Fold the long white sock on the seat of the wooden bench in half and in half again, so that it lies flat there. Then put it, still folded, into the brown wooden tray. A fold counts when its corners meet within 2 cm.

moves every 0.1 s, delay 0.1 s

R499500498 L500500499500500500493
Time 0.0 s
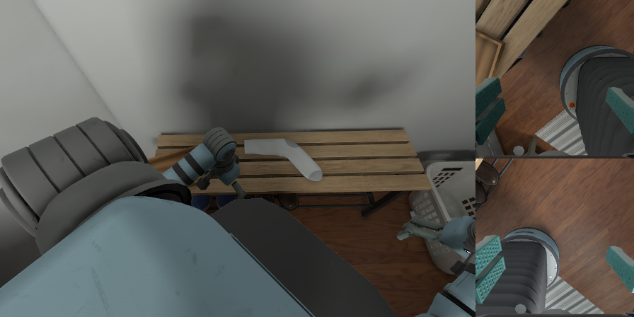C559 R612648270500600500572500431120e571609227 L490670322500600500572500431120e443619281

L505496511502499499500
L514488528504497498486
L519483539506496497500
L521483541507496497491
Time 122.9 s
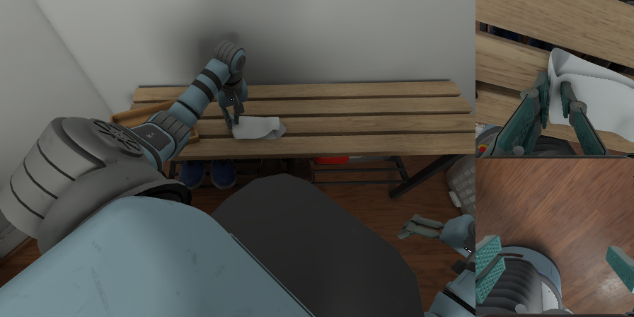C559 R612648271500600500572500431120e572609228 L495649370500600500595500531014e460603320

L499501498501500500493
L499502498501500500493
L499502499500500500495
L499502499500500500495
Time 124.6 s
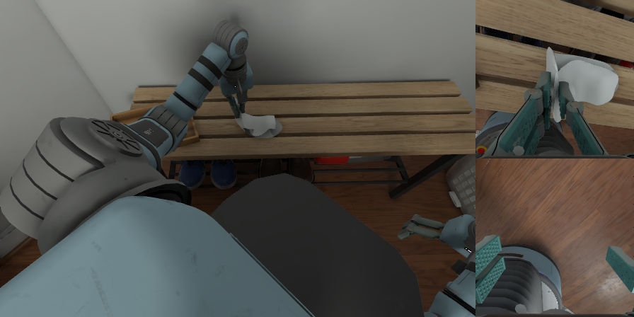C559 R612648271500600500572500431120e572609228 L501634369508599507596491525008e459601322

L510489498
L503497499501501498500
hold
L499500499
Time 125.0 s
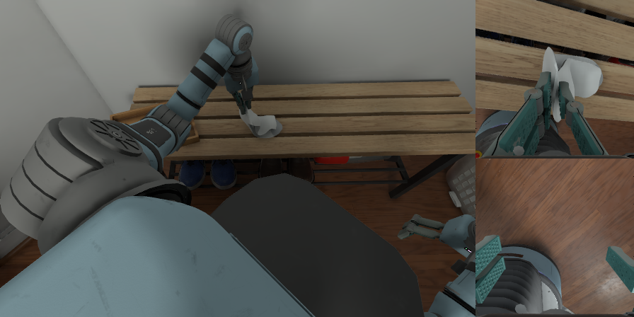C560 R612648271500600500572500431120e572609228 L505630369511599510597487522008e461601322

hold
L498501499
L491509499497499502500
L484517499494497506500
L481520500494496507500
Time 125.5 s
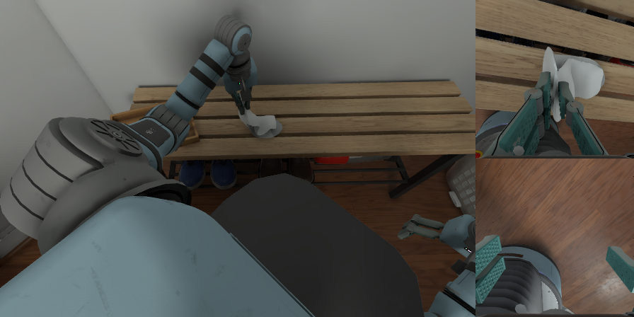C559 R612648271500600500573500431120e572609228 L503632369510599508597488523008e460601322

L482519499495497506500
L483519499497497505500
L485519499
L486519498500498501500
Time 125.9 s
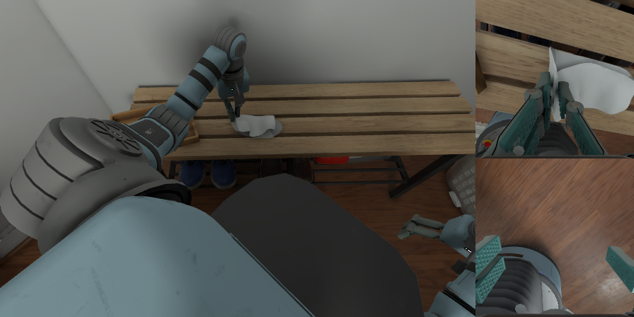C560 R612648271500600500573500431120e572609228 L496641369501600500596499529008e460601322

L487518498500497501515
L492510499
L497503499
hold
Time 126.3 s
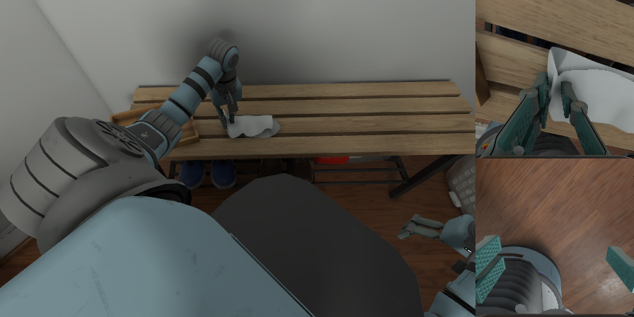C559 R612648271500600500572500431120e572609228 L491648369500600499595500531021e456602320

L499500498501500500523
hold
L499498499
L499489499
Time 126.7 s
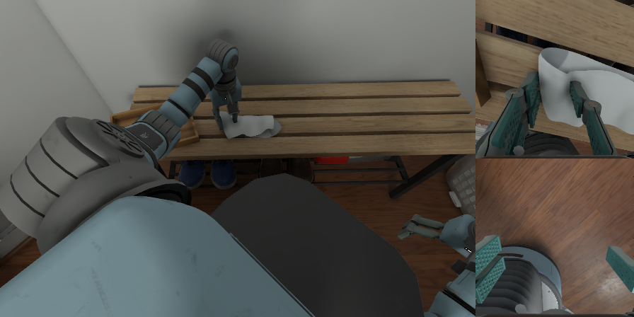C559 R612648271500600500572500431120e572609228 L491648369500600500595500531047e455602320

L500479498500500499500
L503476499500501498500
L507479500500502498500
L518487502500505499500
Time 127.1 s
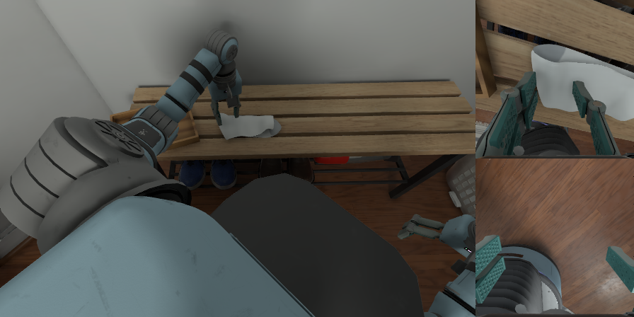C559 R612648271500600500572500431120e572609228 L492640369501600501595498531046e455600322

L528494503500508499500
L533498503500509499500
L534498502500509500500
L534498502501509501500
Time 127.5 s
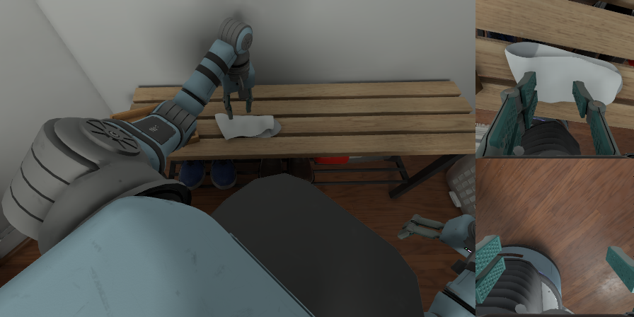C560 R612648271500600500572500431120e572609228 L502637371503600500598497521046e466599323

L532498502502509500500
L519499500501506500500
L507499499
hold
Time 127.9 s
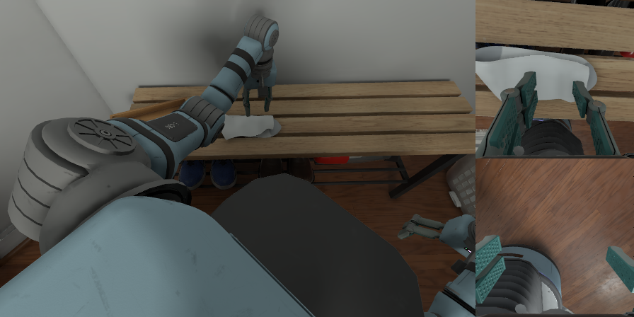C559 R612648271500600500573500431120e571609228 L514636372502600499600498509046e480596324

L499500499
hold
hold
L485503497501495497500
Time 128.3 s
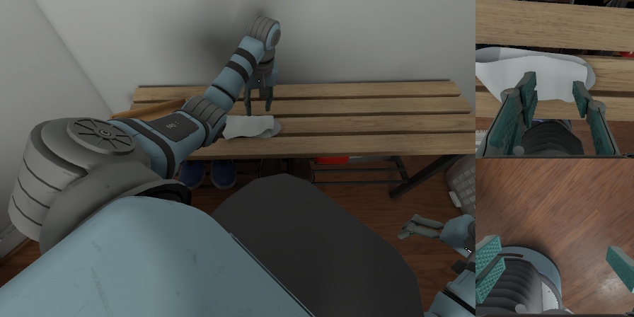C560 R612648271500600500572500431120e572609228 L515636372502600500600498509047e480596324

L471505495502490495500
L466506495502489495500
L466507495501489495500
L466506495501489494500
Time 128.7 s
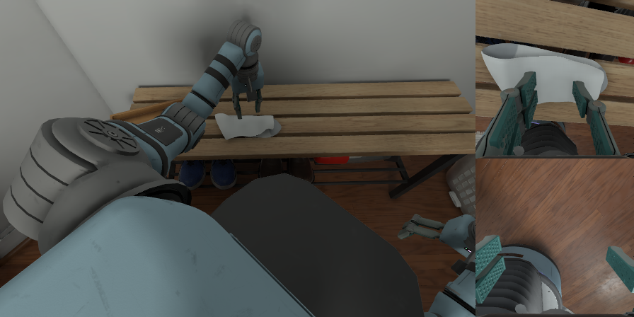C560 R613648271500600500572500431120e572609228 L506638371507600503598492520046e467600322

L465506495501489494497
L465506495500489495500
L467507495500489495500
L476509496500492496500
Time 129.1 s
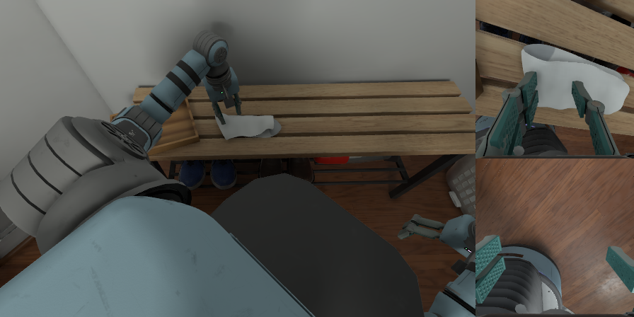C560 R612648271500600500572500431120e572609228 L491640369515599507592484535043e443599320

L485512498500496498500
L492515498500498499500
L497516498
L499516499
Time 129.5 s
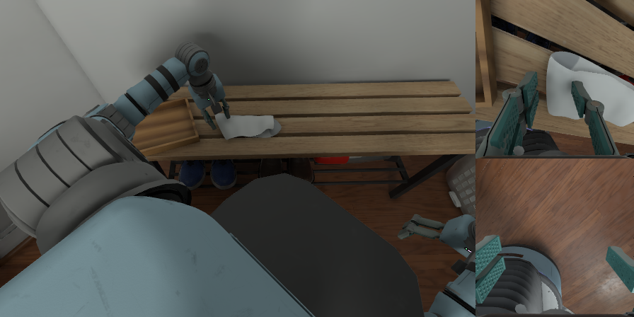C560 R612648271500600500572500431120e572609228 L484646368518598509588480542043e433596317

L499515499500500500493
L501509499
L502503500501500501490
L503502500
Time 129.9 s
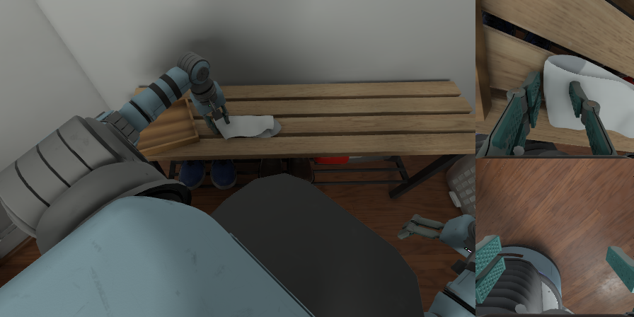C559 R612648271500600500573500431120e572609228 L485651369519598508588480542037e435598316

L502502500500500501490
L502501500
L502501500500499500490
L503501501
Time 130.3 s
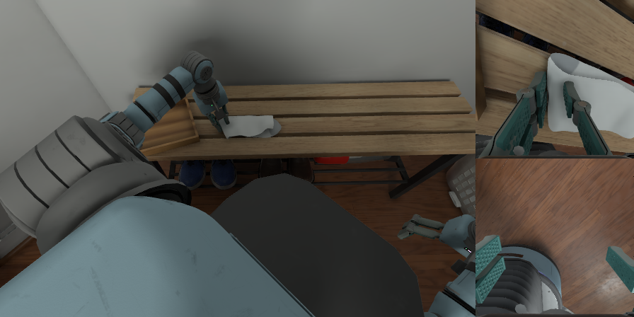C559 R612648271500600500573500431120e572609228 L486651369518598509589480542021e437599316

L502502501
L501502500
hold
hold
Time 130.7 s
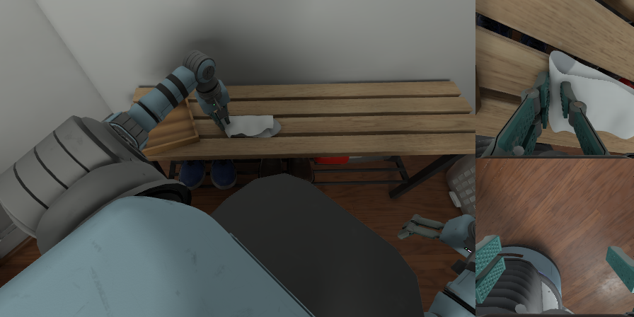C559 R612648271500600500573500431120e572609228 L488651370518598509588480543014e439600316

L500501500500500500493
L501500500500500500493
L501500500500500500494
L500500500
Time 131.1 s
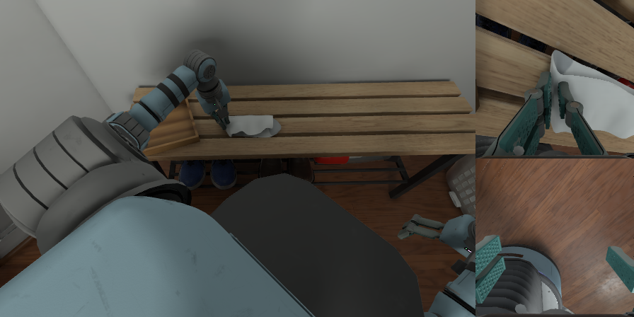C559 R612648271500600500572500431120e572609228 L488651370518598508588480543007e440600317

hold
L500498499500500502500
L502491499500502507500
L503484499499503512500
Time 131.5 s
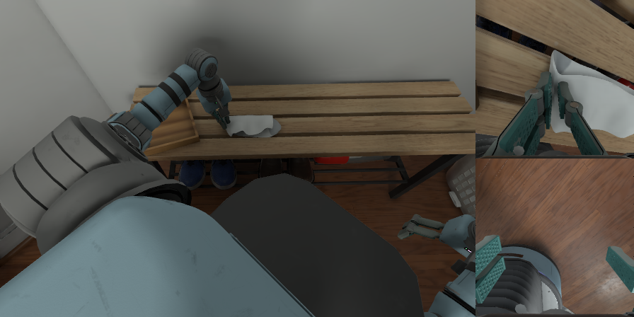C559 R612648271500600500573500431120e572609228 L489650370516598508589482542007e441600317

L504479499498503515500
L505479498498503516500
L503487498499502510500
hold
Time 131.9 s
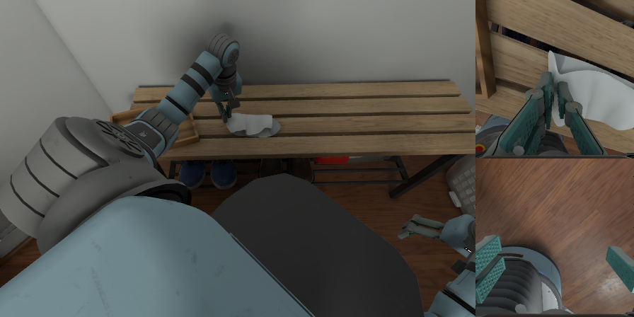C559 R612648271500600500573500431120e572609228 L490641370496600505593502538006e456601321

hold
hold
L502498498506501503500
L505495497512502506500
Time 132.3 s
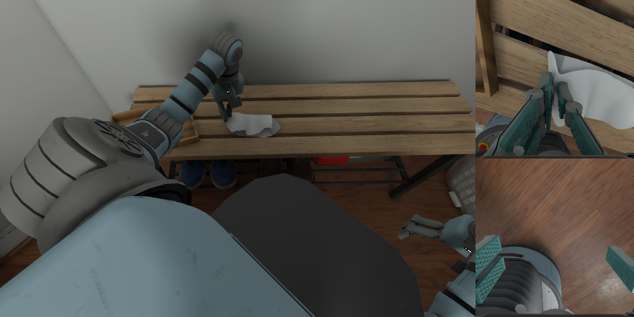C560 R612648271500600500572500431120e572609228 L491641370495600507593503537006e457602320

L506495496515502508500
L507495497515502509500
L508496497514502510500
L509496497512501510500
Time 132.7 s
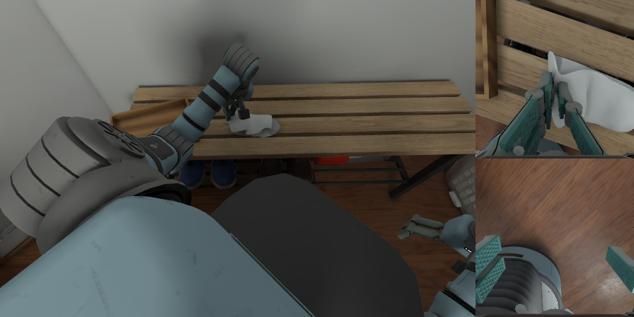C560 R612648271500600500572500431120e572609228 L494639369482594530593507535006e465609312

L509496497507501511490
L508497498502501512500
L508498499500501512500
L509498499499501513500
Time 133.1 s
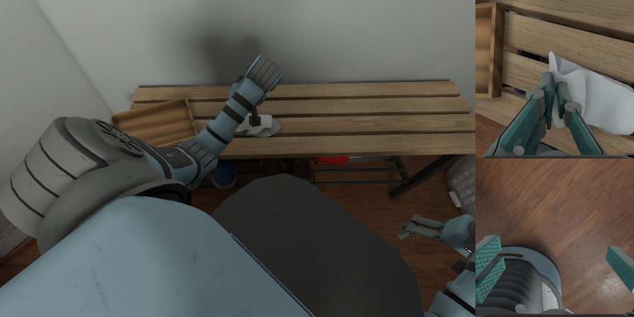C560 R612648271500600500572500431120e572609228 L498637369467588535592521534005e478611307

L513498499497502515500
L517498498495504516500
L520498498493505513500
L522499498493506510500
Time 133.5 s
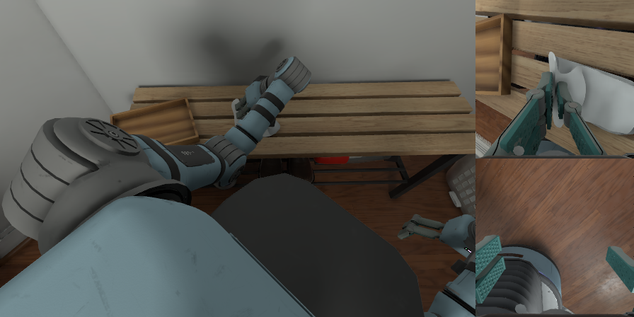C559 R612648271500600500572500431120e572609228 L504637369451582530587541529005e490607307

L523501498492507507500
L521502498492507505500
L513501498495504502500
L504500498
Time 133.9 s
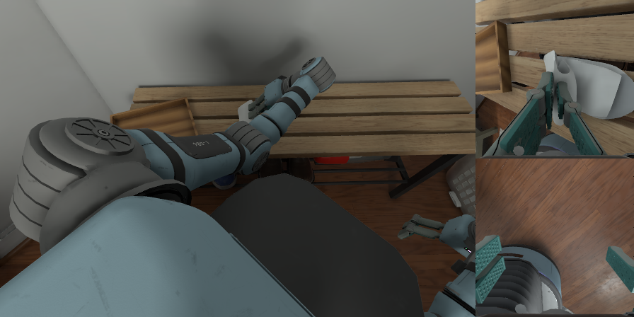C559 R612648271500600500573500431120e571609228 L513637369445579525583553516004e503597309

hold
hold
hold
L505499499497502500500
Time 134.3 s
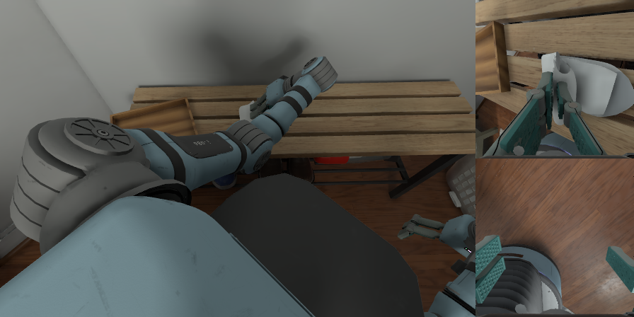C559 R612648271500600500572500431120e572609228 L514638369445580525584552516004e503598309

L511499500494502500500
L512498499493502499500
L512498499494503497500
L512499499497503496500
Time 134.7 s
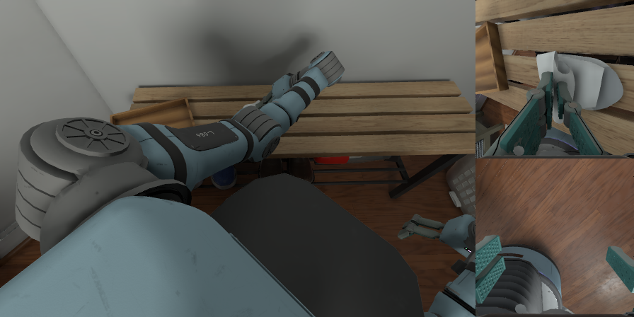C560 R612648271500600500572500431120e572609228 L519637369446582520584553510004e506591312

L512501498499503496500
L512502498501503495500
L511502498501502495500
L506501498501501497500
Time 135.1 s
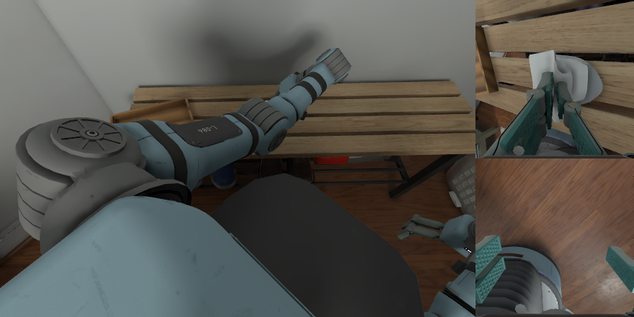C559 R612648271500600500573500431120e572609228 L525638370452585521587548506004e509587313

hold
hold
hold
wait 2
L502501497498502496500
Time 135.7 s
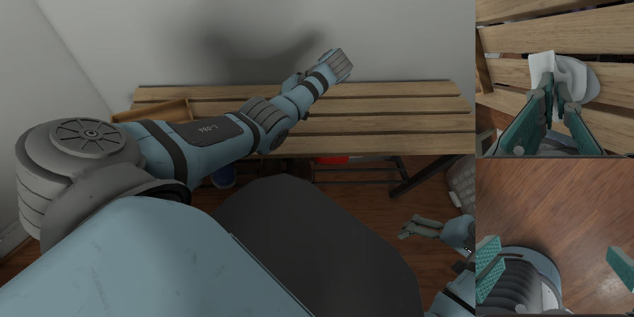C559 R612648271500600500572500431120e572609228 L526638370453586521588547506004e510587313

L507503498497503493500
L508504498497503493500
L507504498497503493500
L506505498498503492500
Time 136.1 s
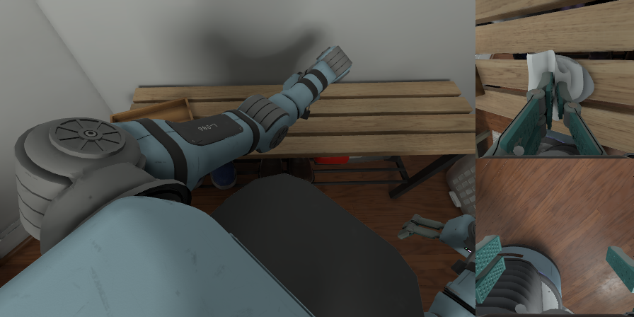C559 R612648271500600500572500431120e572609228 L529640370460589519591541502004e509586314

L504506498499502492500
L501504498500501495500
hold
hold
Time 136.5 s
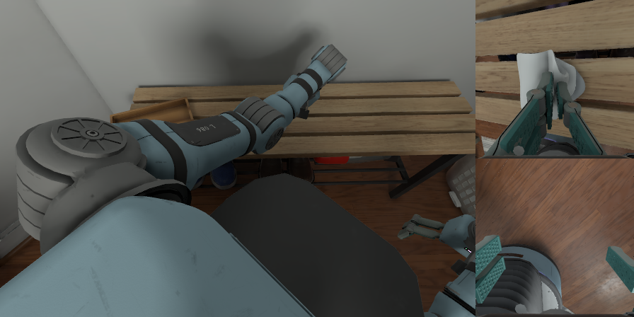C559 R612648271500600500572500431120e572609228 L532642370469593518595532498004e508588314

L498500497
hold
L498501498
hold
L498501497
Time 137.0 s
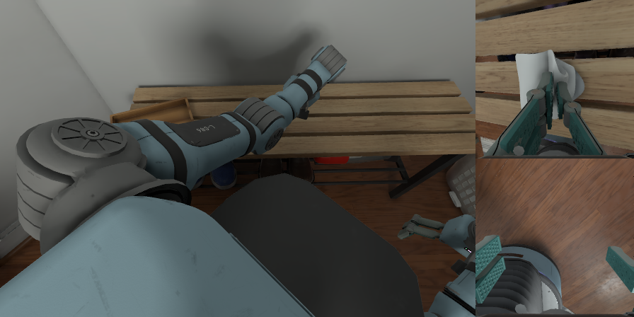C559 R612648271500600500572500431120e572609228 L532642371469593519595532498004e508588315

hold
L498500497
hold
L499500498498501496500
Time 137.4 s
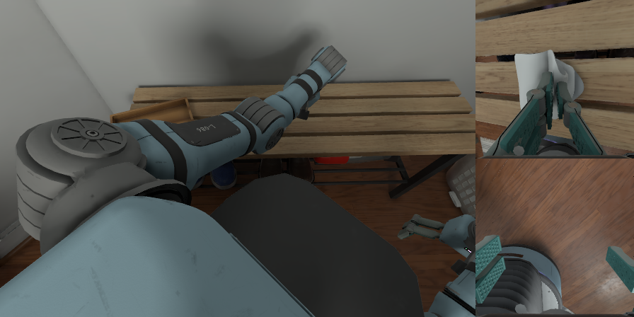C559 R612648271500600500572500431120e572609228 L532643371469593519595532498004e508588314

L502501499496502491500
L505502499496502490515
L506502497
L507502496500501498534
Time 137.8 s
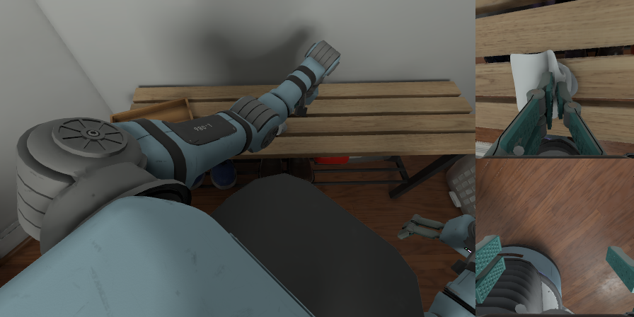C559 R612648271500600500573500431120e572609228 L535643371479597515597522495009e506588316

L507501496
L505495497501500498500
L502486498500499496500
L499481498498499495500
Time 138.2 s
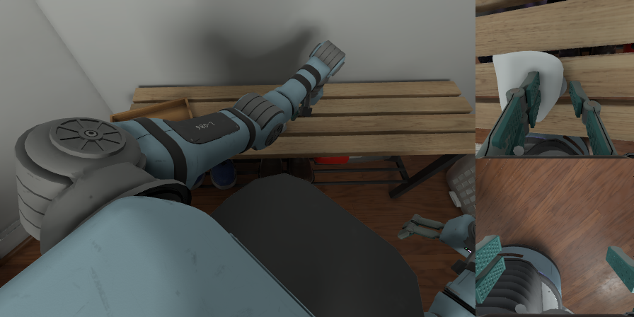C559 R612648271500600500572500431120e572609228 L538642370481597515598520495038e507586316

L496481498497499495500
L489484499497498494516
L476488500495496492500
L465493500494495492531
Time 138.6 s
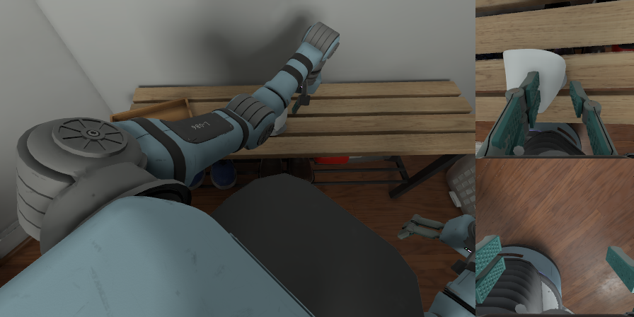C559 R612648271500600500573500431120e572609228 L536634371490599511599511497043e503588317

L459495501493495492500
L467497500494496494500
L483499499
hold
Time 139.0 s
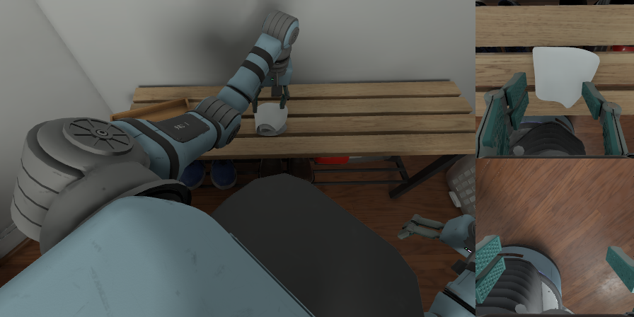C560 R613648271500600500572500431120e572609228 L522632371500600503600500502070e488595322

hold
hold
hold
hold
L498499498
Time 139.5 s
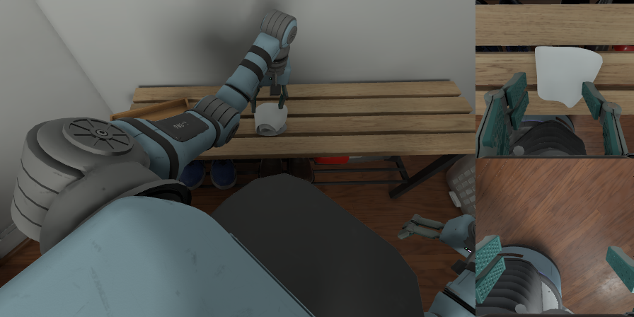C560 R612648271500600500572500431120e572609228 L522632371500600502600500503070e487595322

L498498498
hold
hold
hold
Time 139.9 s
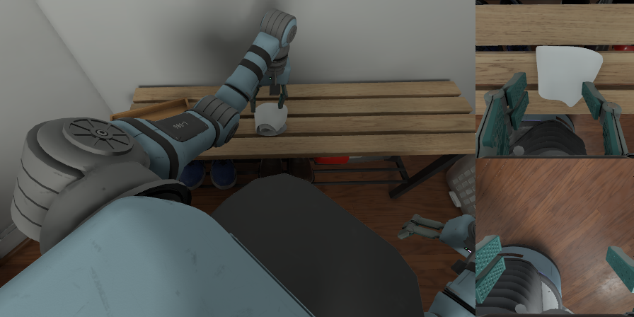C559 R612648271500600500573500431120e572609228 L521632371500600502600500503070e487595323

L503507496499500500479
L507514494498500500468
L507516495
L505516496500499499500
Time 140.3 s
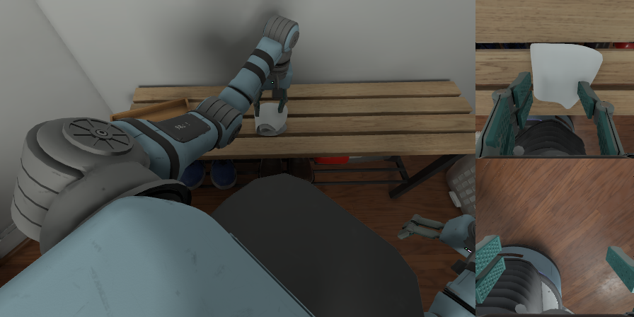C560 R612648271500600500572500431120e572609228 L524637370499600500600501503041e489595321

L504516496500496499500
L504516497500493499500
L505514498501491498500
L506513498501490498500
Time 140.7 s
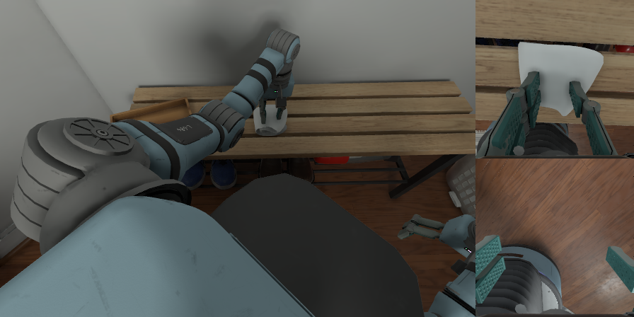C559 R612648271500600500572500431120e572609228 L526644370501600500599499512038e490596320

L504514498501493500500
L502514498500497501500
L500510497
hold
